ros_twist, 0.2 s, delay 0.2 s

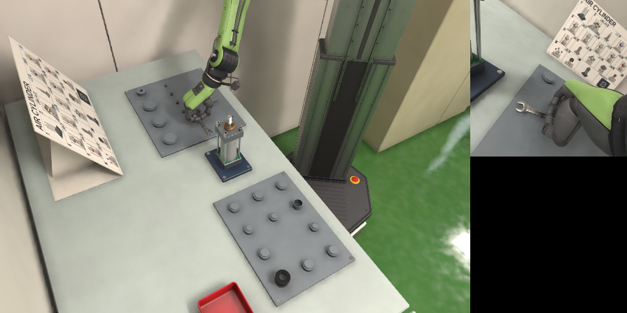R 218 -522 8, -3 4 -100, 52 -85 -5, 0, tips 18 38 105, 20 51 107, 6 44 65, -10 42 57. Base. Camera 1082 -344 881, -64 -4 -77, -10 99 3

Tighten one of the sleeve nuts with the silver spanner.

twist: {linear: {x: 0.004, y: -0.005, z: 0.004}, angular: {x: -0.03, y: -0.03, z: 0.18}}
gripper: {position: 0.001}
thumb: {thumb_x: 0.000, thumb_y: 0.000, thumb_z: 0.000}
index: {index_x: 0.000, index_y: 0.000, index_z: 0.000}
middle: {middle_x: 0.000, middle_y: -0.002, middle_z: 0.019}
ring: {ring_x: 0.000, ring_y: -0.005, ring_z: 0.011}
cmd_vel: {linear: {x: 0.000, y: 0.000}, angular: {z: 0.00}}
